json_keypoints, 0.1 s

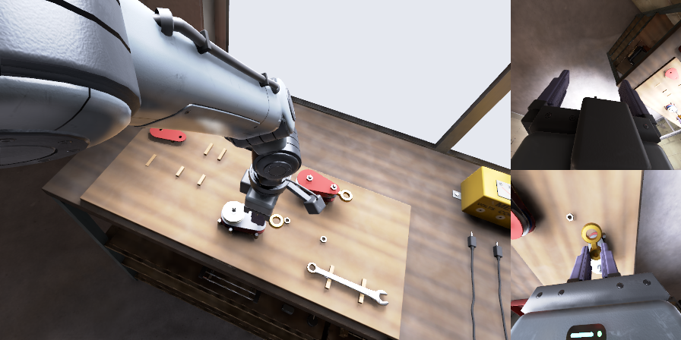R 178 -704 98, 0 0 -100, -91 42 0, 21. L 527 -7 349, 0 0 -100, 0 -100 0, 94. Camera -86 -631 632, 57 -10 -82, -5 -99 9
{"right": {"points": [178.2, -703.6, 217.7, 196.9, -712.5, 97.8, 159.7, -695.4, 97.7]}, "left": {"points": [527.0, -6.9, 469.4, 527.0, -63.9, 349.4, 527.0, 50.1, 349.4]}}

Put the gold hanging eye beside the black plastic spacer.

{"right": {"points": [178.2, -703.6, 214.7, 193.3, -710.8, 94.7, 163.2, -697.0, 94.7]}, "left": {"points": [527.0, -7.0, 469.4, 527.0, -64.0, 349.5, 527.0, 50.0, 349.4]}}
